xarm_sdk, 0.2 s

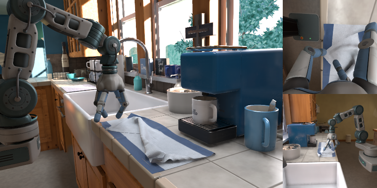R 442 -90 58, -2 2 -100, 74 -67 -3, 34, tips 0 -27 158, 124 0 138, 0 27 158, -124 0 138. Camera 174 -940 285, 42 89 -17, 90 -43 -5
arm.set_servo_cartesian([442.2, -89.5, 58.2, -178.3, -0.2, 48.1])
arm.set_gripper_position(181)
arm.move_thumb(0.0, -26.6, 157.8)
arm.move_index(123.8, 0.0, 138.4)
arm.move_middle(0.0, 26.5, 157.6)
arm.move_ring(-124.0, 0.0, 138.0)

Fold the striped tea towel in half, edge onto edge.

arm.set_servo_cartesian([442.3, -89.5, 51.1, -178.3, -0.2, 48.1])
arm.set_gripper_position(182)
arm.move_thumb(0.0, -26.5, 157.8)
arm.move_index(124.0, 0.0, 138.1)
arm.move_middle(0.0, 26.9, 157.7)
arm.move_ring(-123.8, 0.0, 138.3)
